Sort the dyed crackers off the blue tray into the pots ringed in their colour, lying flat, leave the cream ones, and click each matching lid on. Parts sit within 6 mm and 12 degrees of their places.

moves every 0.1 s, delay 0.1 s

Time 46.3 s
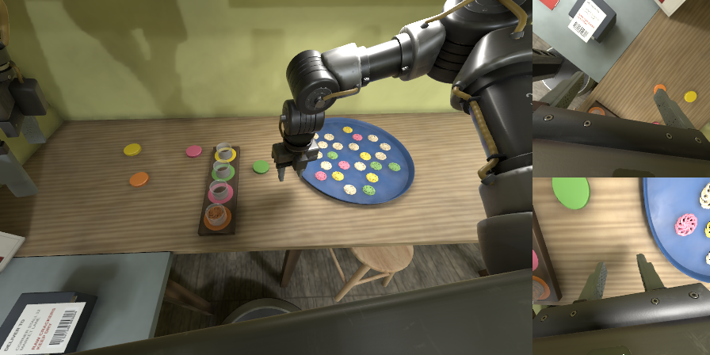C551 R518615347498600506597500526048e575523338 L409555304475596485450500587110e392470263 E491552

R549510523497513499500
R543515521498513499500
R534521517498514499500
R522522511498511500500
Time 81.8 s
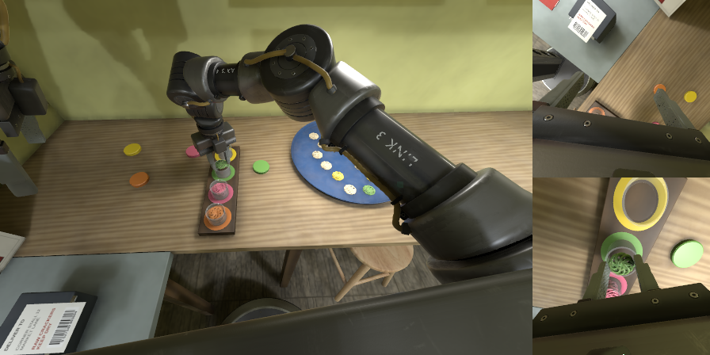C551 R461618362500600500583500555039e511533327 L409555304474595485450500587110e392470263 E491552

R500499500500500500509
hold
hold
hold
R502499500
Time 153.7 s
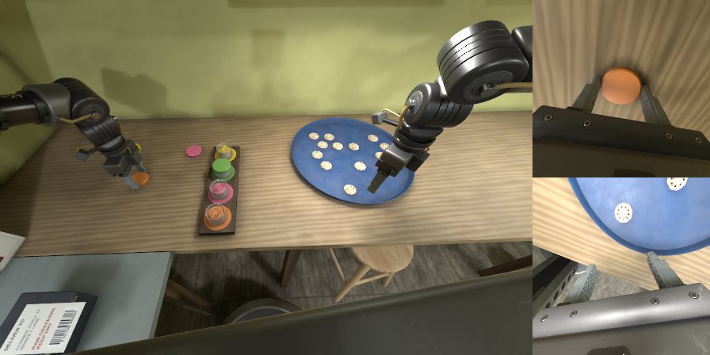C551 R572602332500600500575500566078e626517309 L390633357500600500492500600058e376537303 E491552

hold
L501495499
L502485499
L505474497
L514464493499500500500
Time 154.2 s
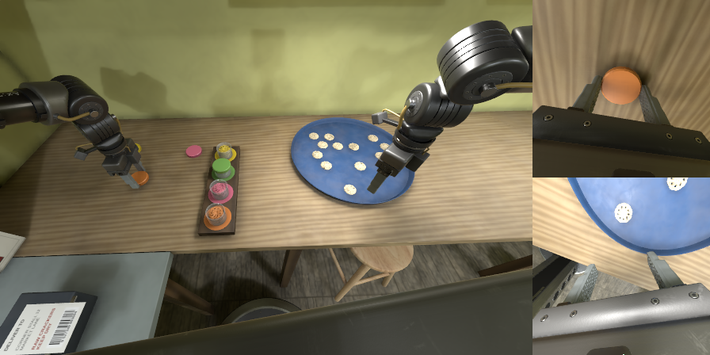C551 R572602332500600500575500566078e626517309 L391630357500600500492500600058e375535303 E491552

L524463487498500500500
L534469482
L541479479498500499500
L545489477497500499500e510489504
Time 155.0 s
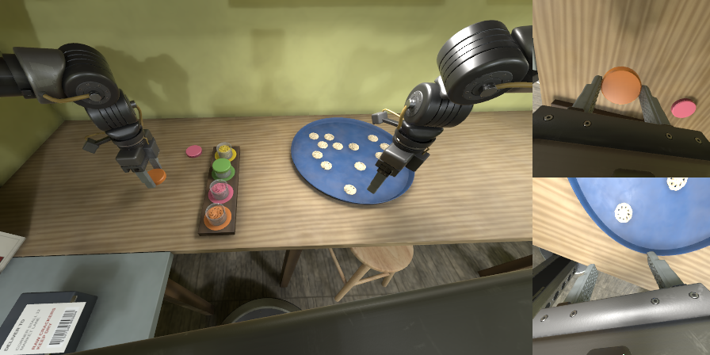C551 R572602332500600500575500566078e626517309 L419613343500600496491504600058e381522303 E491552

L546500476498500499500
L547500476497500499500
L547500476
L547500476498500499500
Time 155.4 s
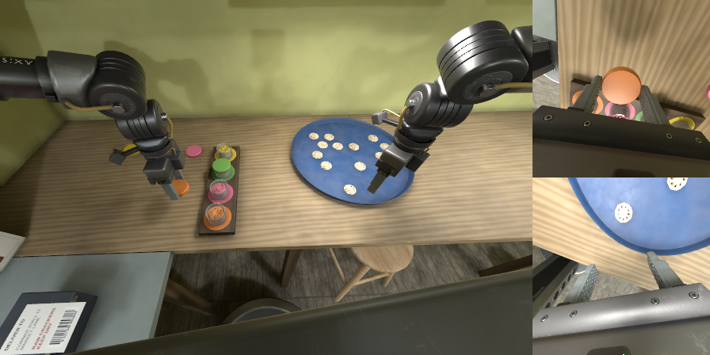C551 R572602332500600500575500566078e626517309 L438613333500600493491507599058e390521308 E491552

L544501477498500499500
L540503479497500499500
L532505484
L520508490498500500500e518503507
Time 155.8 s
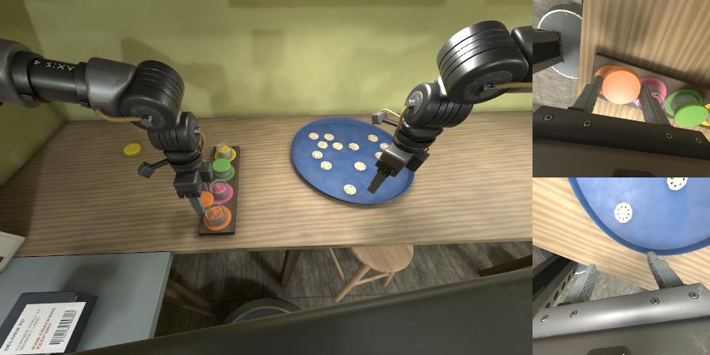C551 R572602332500600500575500566078e626517309 L457614323501600490491510599058e401522314 E491552

L510509495498500500500
L503506498
hold
hold
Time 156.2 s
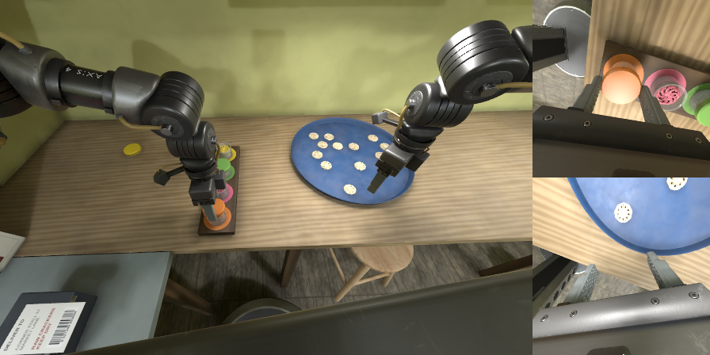C551 R572602332500600500575500566078e626517309 L463617320501599488491512599058e407524316 E491552

hold
L500503500
L500505501
L500505500
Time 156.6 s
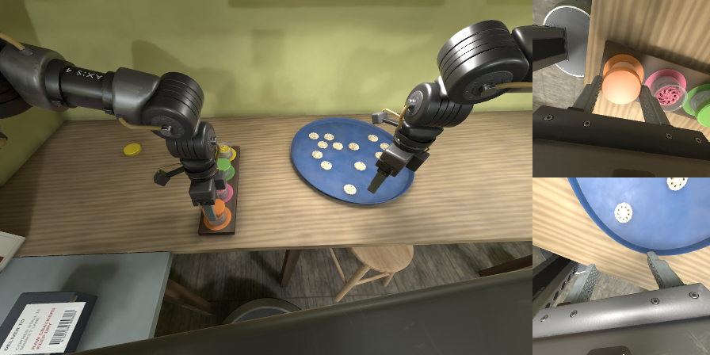C551 R572602332500600500575500566078e626517309 L462617320501599488491512599058e407524316 E491552

L500502499
L500501497
L500500497
L500500497
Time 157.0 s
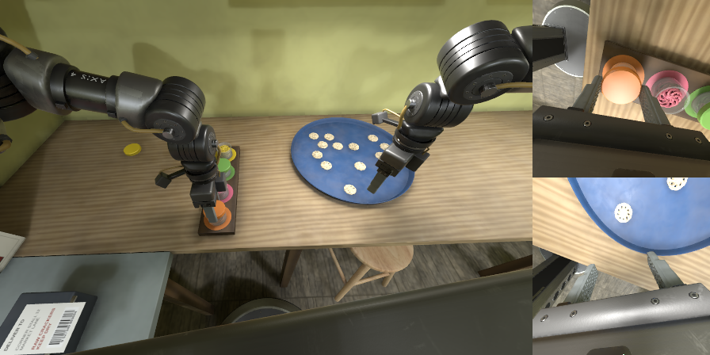C551 R572602332500600500575500566078e626517309 L463619320501599488491512599058e407525317 E491552

L500501497500500500500
L499501498503500500500
L499502498506500501500
L499503499508500501500
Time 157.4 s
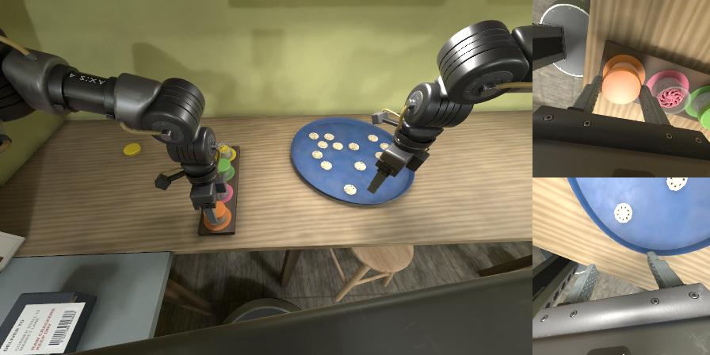C551 R572602332500600500575500566078e626517309 L463619319501600490491510599058e407525316 E491552

L499503499507501501500
L499504499504501501500
L499506499
L499506499
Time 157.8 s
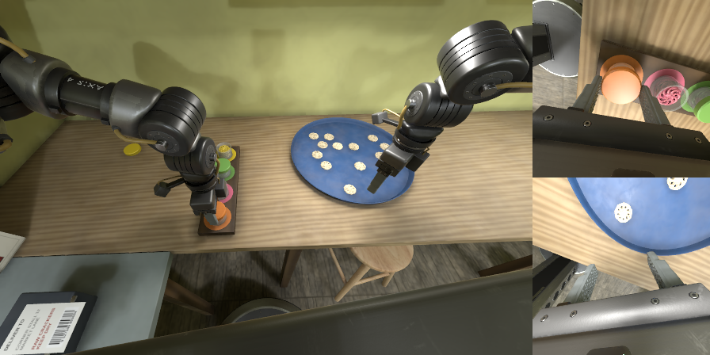C551 R572602332500600500575500566078e626517309 L463620319500600500492500600058e407525317 E491552

L499507499
L499506499
hold
L499504499
L499502499
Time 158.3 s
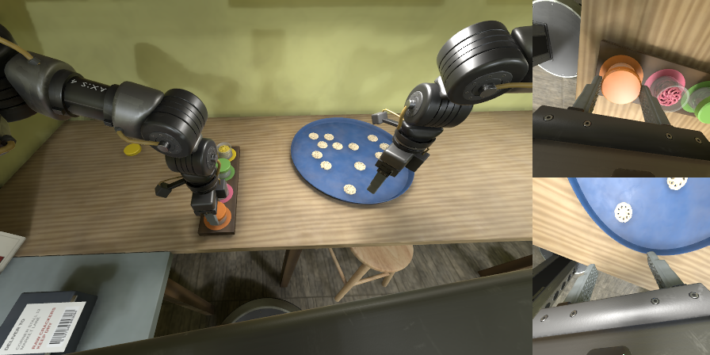C551 R572602332500600500575500566078e626517310 L463621320500600500492500600058e408526317 E491552

hold
hold
L500500500
hold
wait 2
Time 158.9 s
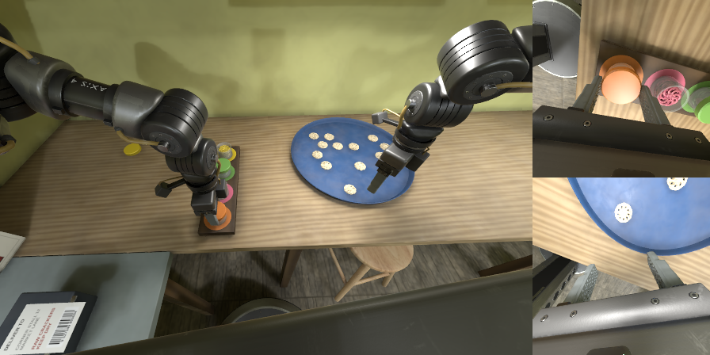C551 R572602332500600500575500566078e626517309 L463621320500600500492500600058e408525317 E491552

L500500500500500500516
hold
hold
hold
L500499500
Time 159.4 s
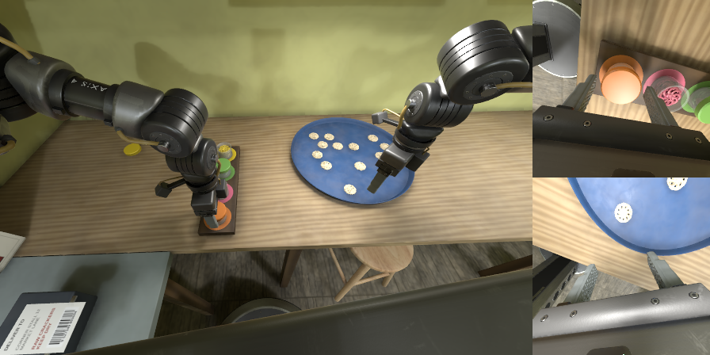C551 R572602332500600500575500566078e626517309 L463621320500600500492500600074e408525317 E491552

L499492501500503501500
L497484503500507502500
L492482515500510502500
L485485529500511502500
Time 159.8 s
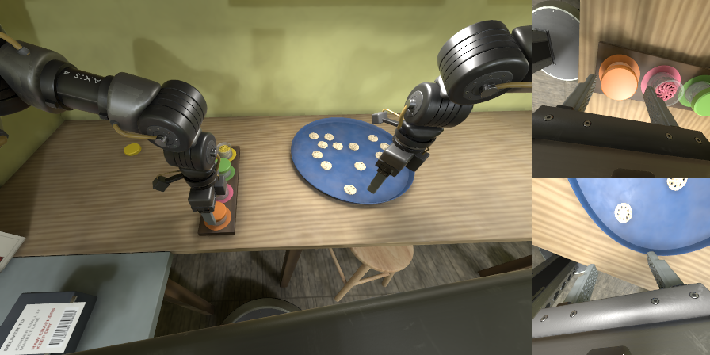C551 R572602332500600500575500566078e626517309 L462616321498600500498500600074e408523316 E491552

L480491540500510503500
L478496545500510503500
L477499547501511503500e503498500
L477500547501511503500e506498501
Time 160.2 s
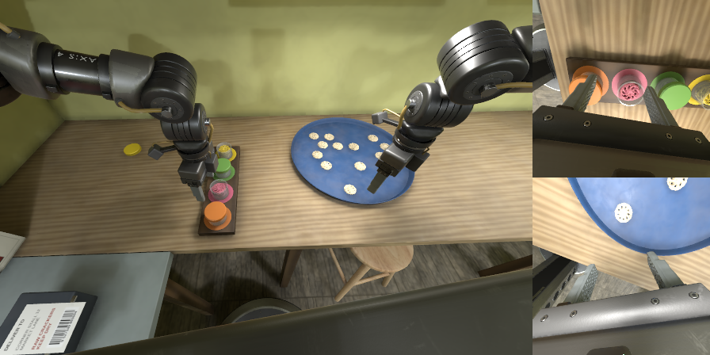C551 R572602332500600500575500566078e626517309 L454613338495600500514501599074e406520315 E491552

L478500547501510503500e508499502
L478500546501510502500e511500503
R500500500 L478500546502511502500e514503505
L477500547502511503500e517506506
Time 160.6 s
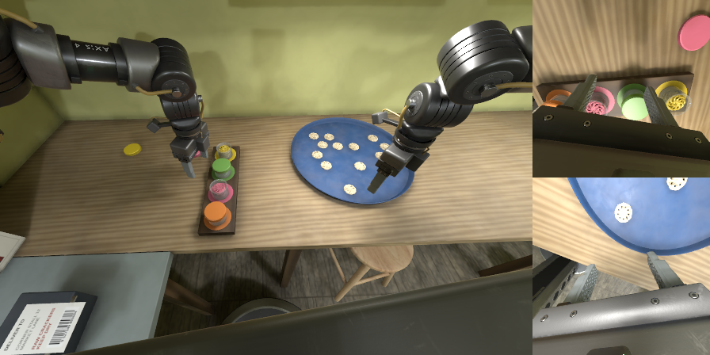C551 R572602332500600500575500566078e626517309 L446613355492600501527501596074e410519316 E491552

L478501547502511503500e521508507
L478502547502510503500
L478507547502510503500e526524510
L479514545502511503500e528535511
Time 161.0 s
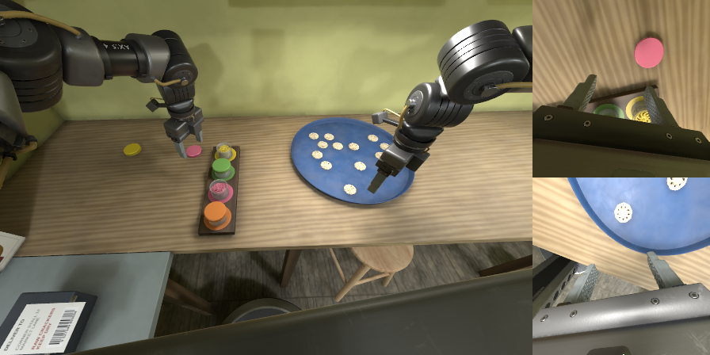C551 R572602332500600500575500566078e626517309 L435613377488599505543500590074e418523319 E491552

L483522536502511503500e526539510
L489526525502510503500e520537508
L494525514502507502500e513531504
L497520506e506522502
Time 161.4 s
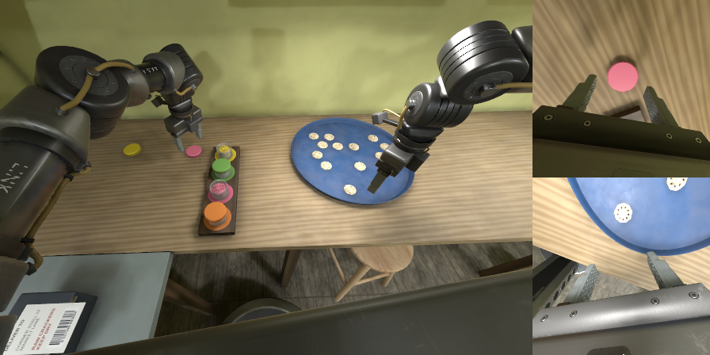C551 R572602332500600500575500566078e626517309 L429622390486599509556500583074e429538322 E491552

L499512502
hold
hold
hold
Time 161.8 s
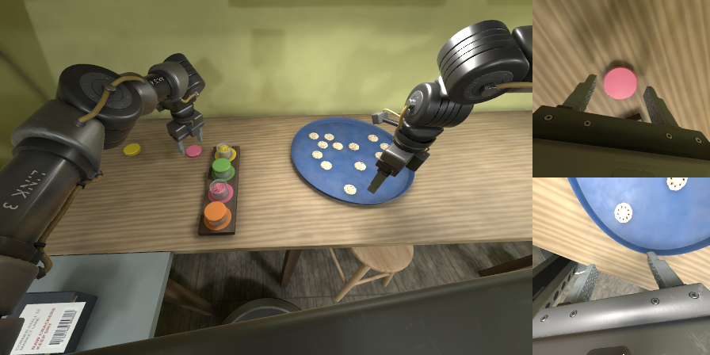C551 R572602332500600500575500566078e626517309 L428626391486599510557500582074e431544323 E491552

L500506500
L500513500
L501515499
L501513500
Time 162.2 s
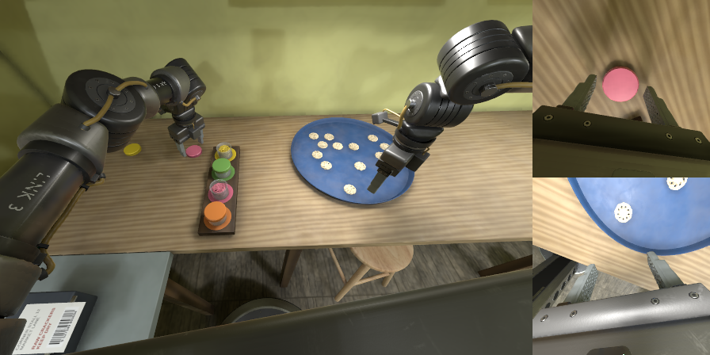C551 R572602332500600500575500566078e626517309 L428630391486599510557500582074e431546323 E491552

L500507500
hold
hold
hold
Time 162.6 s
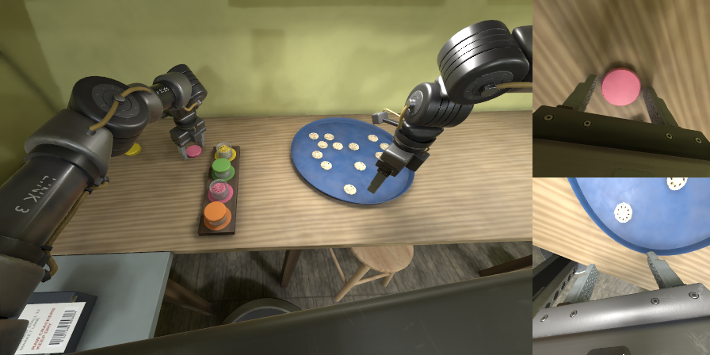C551 R572602332500600500575500566078e626517309 L428632391486598510557500582074e432548323 E491552

L500500500500500500479
hold
hold
hold
L500498500
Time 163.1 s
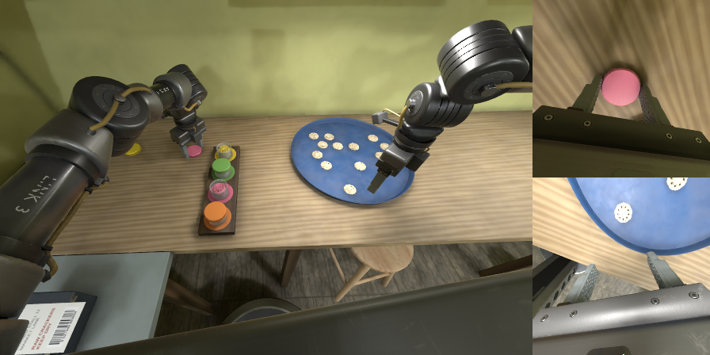C551 R572602332500600500575500566078e626517309 L428632391486598510557500582058e432548323 E491552

L501488499
L502477497
L506466489499500500500
L512461480498500501500
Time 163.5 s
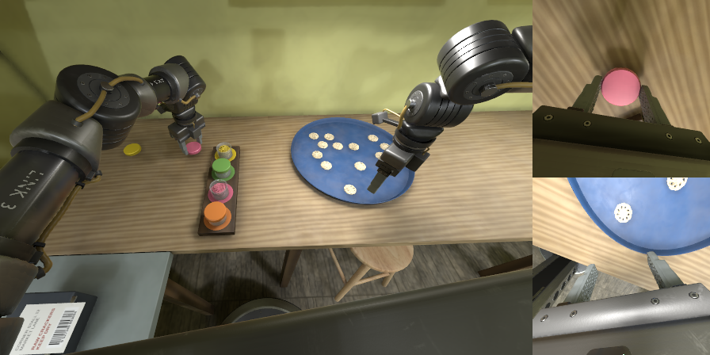C551 R572602332500600500575500566078e626517309 L429626390486598510557500582058e430544323 E491552

L519466471498500501500
L525477463498500501500
L528487459497500501500e488473493
L529495457497500502500e497477494
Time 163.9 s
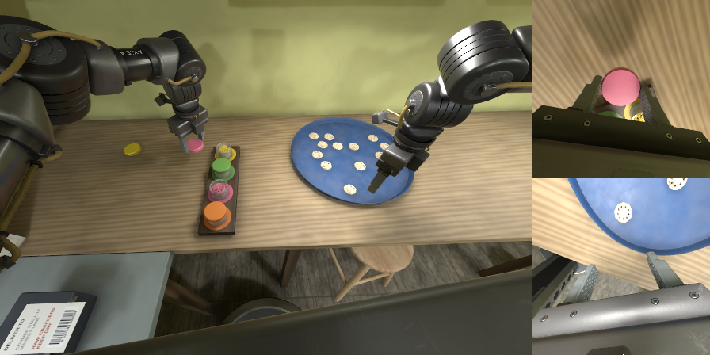C551 R572602332500600500575500566078e626517309 L438614378484598508557502582058e422529321 E491552

L529499455497500502500e502478494
L530500455497500501500e503483495
L529500455497499501500e508484496
L529501456497499501500e513486497
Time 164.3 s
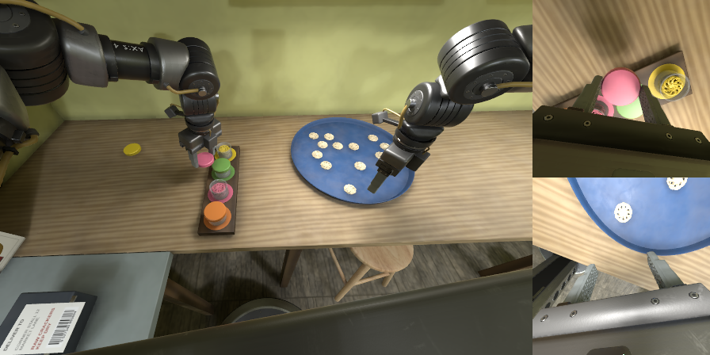C551 R572602332500600500575500566078e626517309 L450613359482598505557506582058e421520318 E491552

L527503459497500501500e514491498
L523505465497500501500e513498500
L516509476497500501500
L508511487497500501500
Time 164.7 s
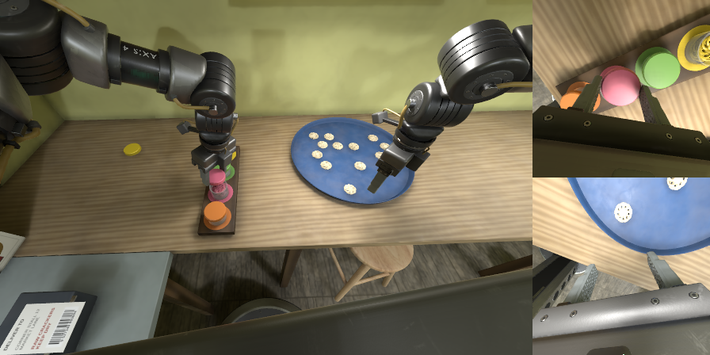C551 R572602332500600500575500566078e626517309 L461614344480598502557510581058e426516317 E491552

L503508495
hold
hold
hold
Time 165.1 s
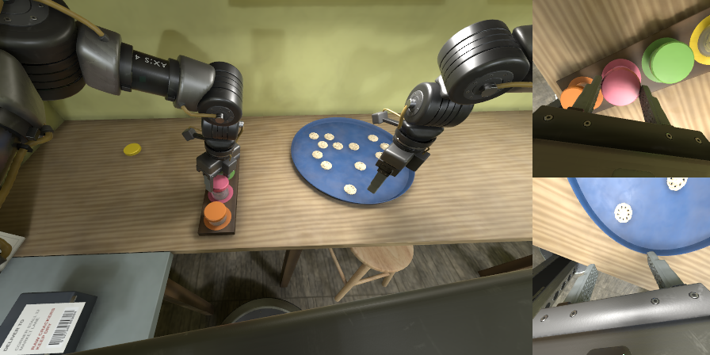C551 R572602332500600500575500566078e626517309 L462617341479598500557512581058e429518318 E491552

L500503500
L500506500
L499505499
L499502498
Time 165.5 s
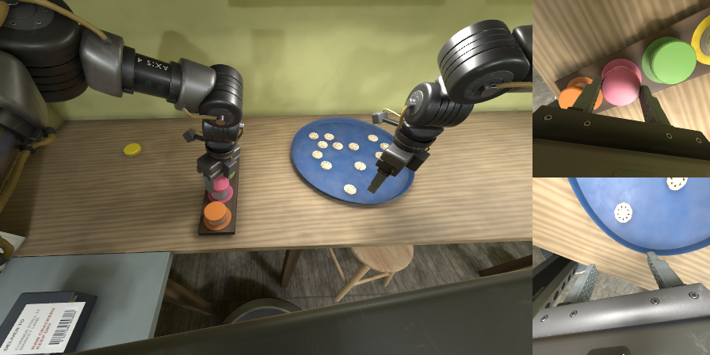C551 R572602332500600500575500566078e626517309 L462618341479598500557512581058e429519318 E491552

L498501497
hold
L499500498
L499501498
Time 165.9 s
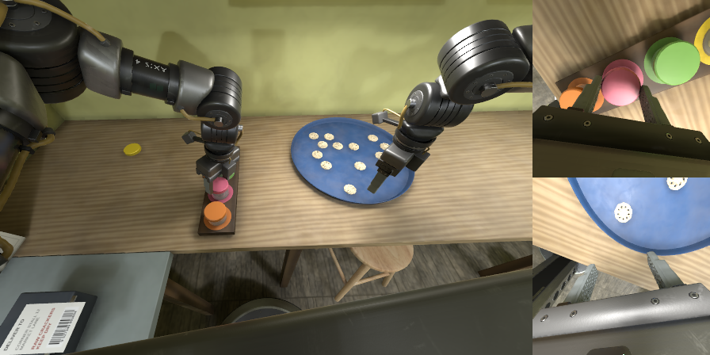C551 R572602332500600500575500566078e626517309 L462618341479598500557512581058e428519319 E491552

L499501499503500499500
L499502499505500497500
L499502499506500495500
L500503500506500495500
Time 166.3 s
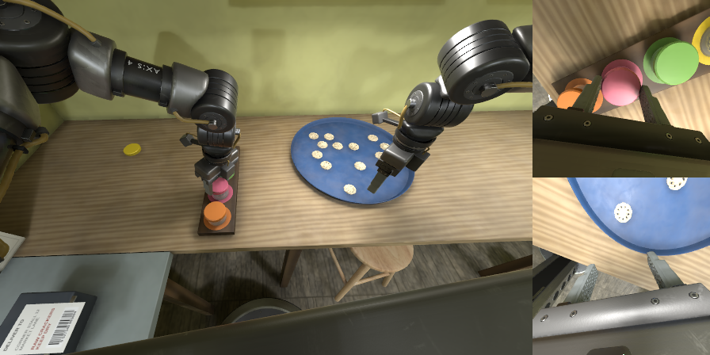C551 R572602332500600500575500566078e626517309 L461619341482598506557506582058e425519318 E491552

L500504500
L500505500501500499500
L500507500
L500508500
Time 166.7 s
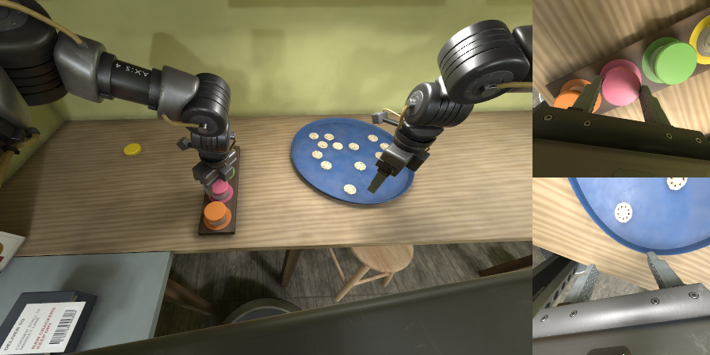C551 R572602332500600500575500566078e626517310 L461620341486598510557500582058e422520319 E491552

hold
hold
L500505500
L500503500
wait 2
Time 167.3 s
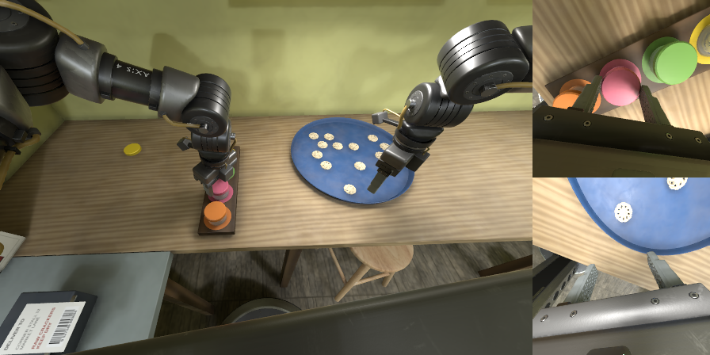C551 R572602332500600500575500566078e626517309 L462620341486598510557500582058e422520318 E491552

hold
L500500500500500500500
hold
hold
hold
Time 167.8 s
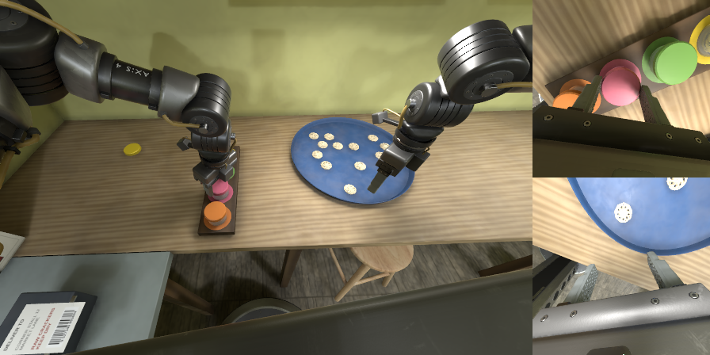C551 R572602332500600500575500566078e626517309 L462620341486598510557500582058e422520318 E491552

L500500500500500500515
hold
hold
hold
L499496500500501500500
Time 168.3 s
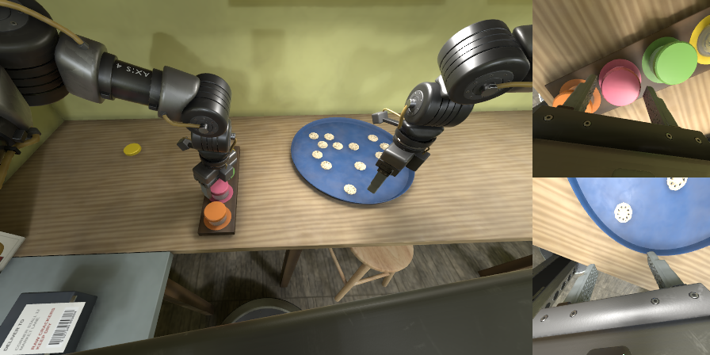C551 R572602332500600500575500566078e626517309 L462620341486598510557500582073e422520318 E491552

L497488501501502501500
L490482505501503501500
L477483513501504501500
L463488521501504501500
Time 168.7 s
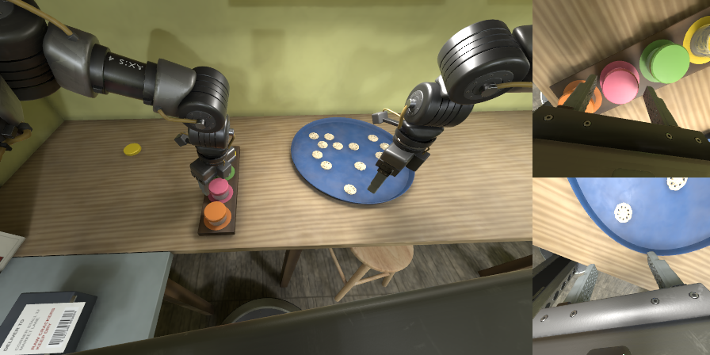C551 R572602332500600500575500566078e626517309 L460616342485598511559500580073e420517317 E491552

L455495525501504501500
L453498526501503502500
L454500526501503502500e476500493
L454499527501504502500e477500493
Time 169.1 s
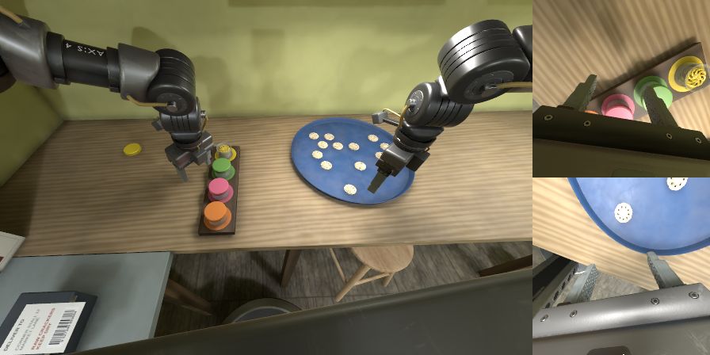C551 R572602332500600500575500566078e626517309 L443613351484598513564500577073e409515314 E491552

L454499527502504501500e478502493
L453500527502504501500
L453500527502504501500e478511495
L453500526502504502500e479513496
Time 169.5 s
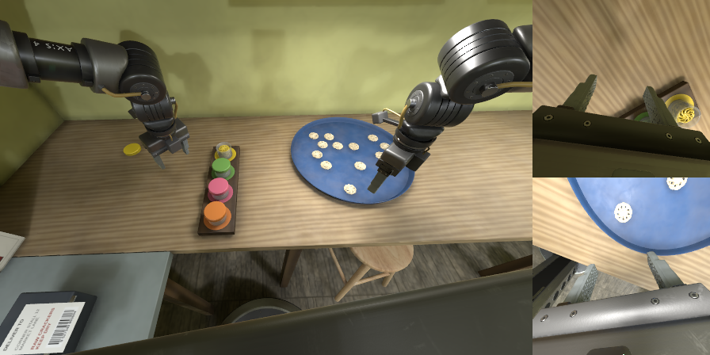C551 R572602332500600500575500566078e626517309 L426612361483597516567500574073e399516311 E491552

L453500526502503502500e484511497
L454500526502503501500e485514498
L454500527501504501500e490515500
L453501527501504502500e494518502
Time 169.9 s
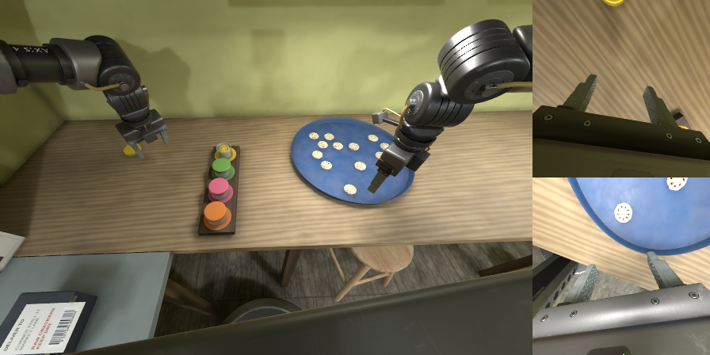C551 R572602332500600500575500566078e626517309 L406612373482597518571500570073e392522310 E491552

L454501527502504502500e496520503
L454505527502503502500e500525505
L456510526502504501500e507530510
L460516524502504501500e516534513
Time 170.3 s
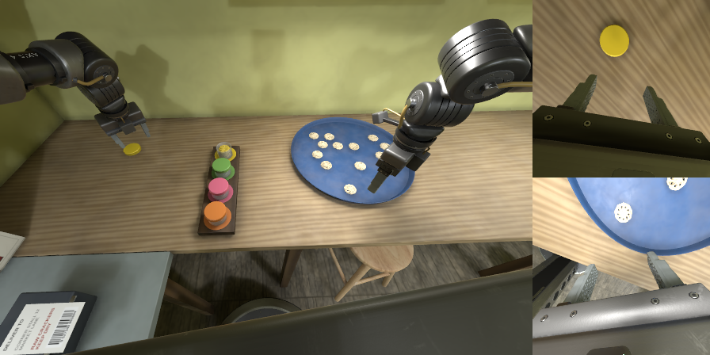C551 R572602332500600500575500566078e626517309 L384613385482596521576500565073e391530312 E491552

L468523519502503502500e518536513
L479525514502503502500
L490521508
L497514503
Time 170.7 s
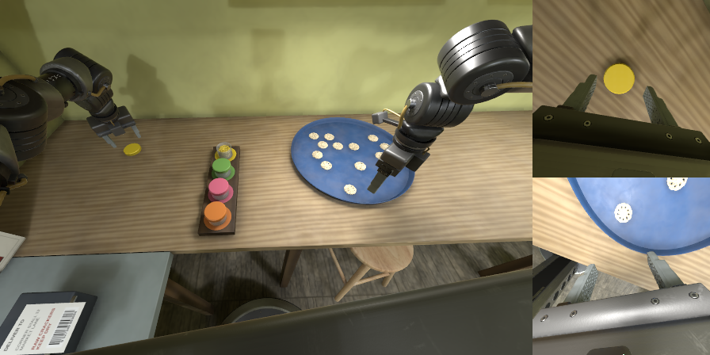C551 R572602332500600500575500566078e626517309 L370622393481595524579500561073e398545316 E491552

L500507501
hold
hold
L501507500
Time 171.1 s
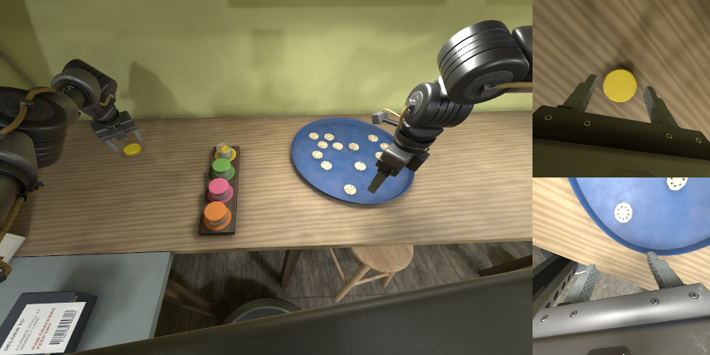C551 R572602332500600500575500566078e626517309 L369626394481595525579500561073e400549317 E491552

L500513500
L500515500
L501512500
L501507500
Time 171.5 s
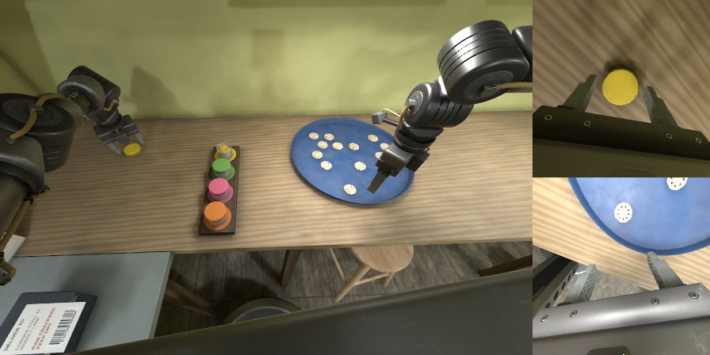C551 R572602332500600500575500566078e626517309 L369630394481595524579500561073e401552318 E491552

hold
hold
L500500500
L500500500500500500479
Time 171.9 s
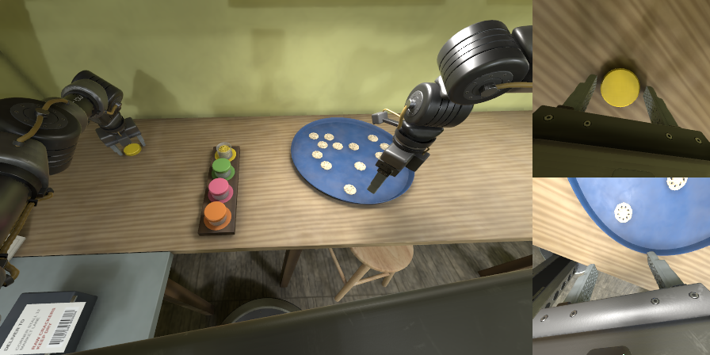C551 R572602332500600500575500566078e626517309 L369632394481595525579500561073e401554318 E491552

hold
hold
hold
L500498500
L501489500
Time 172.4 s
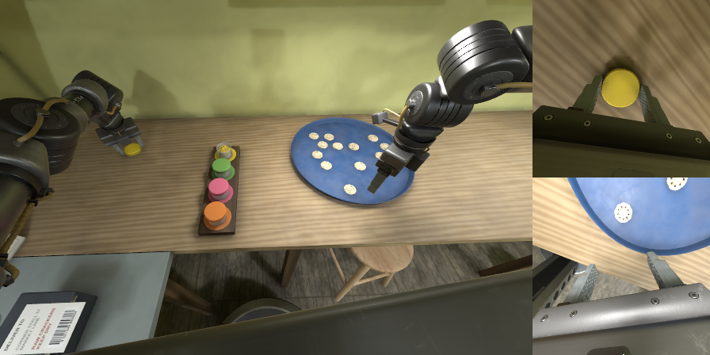C551 R572602332500600500575500566078e626517309 L369632394481595525579500561058e401554318 E491552

L504478499
L512467497501500499500
L522461496
L534466495501500498500
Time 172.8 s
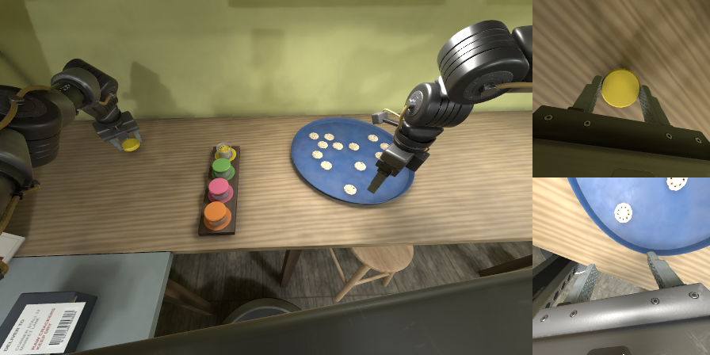C551 R572602332500600500575500566078e626517309 L371624394481595525579500561058e397546316 E491552

L544477494
L548487494500500499500
L550493494500500498500
L551498494501500498500
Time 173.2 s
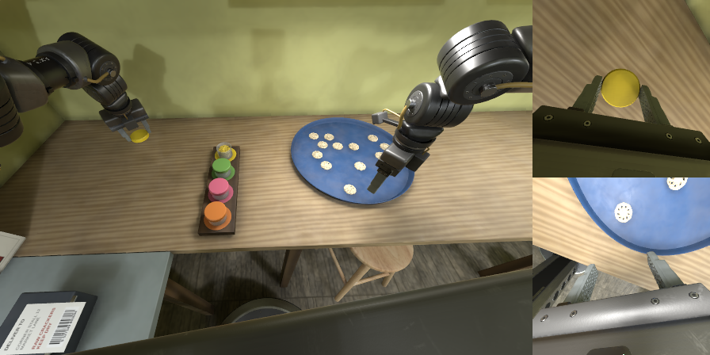C551 R572602332500600500575500566078e626517309 L388613392483595526579497561058e394535314 E491552

L551500493501500498500
L552500493
L551500493501500499500e518495506
L552500494501501498500
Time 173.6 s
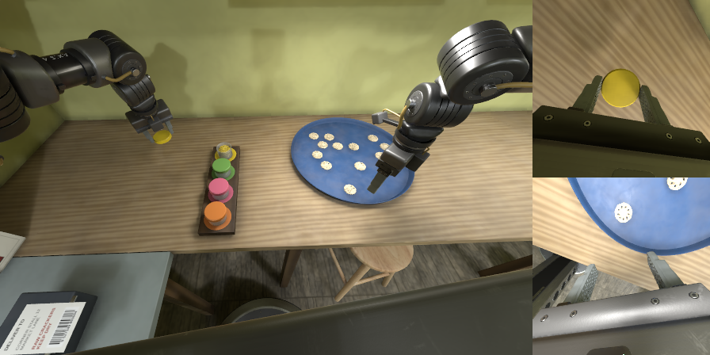C551 R572602332500600500575500566078e626517309 L407613389485595528579495561058e397533315 E491552

L550500494
L550500493501500498500
L550501493
L551500494501500498500
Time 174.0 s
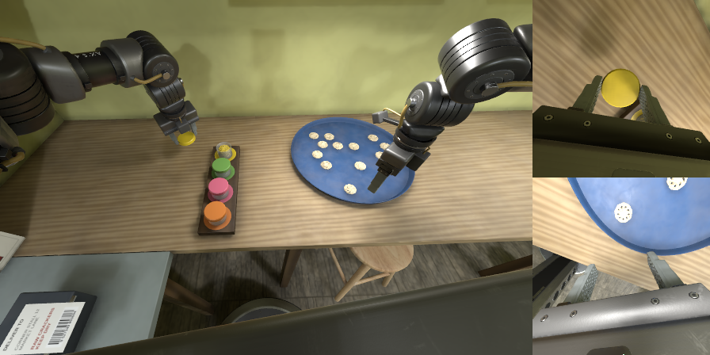C551 R572602332500600500575500566078e626517309 L431612386487595529579492561058e406532318 E491552

L550500494
L546502494501500499500
L539504495501500499500
L526508496501500498500
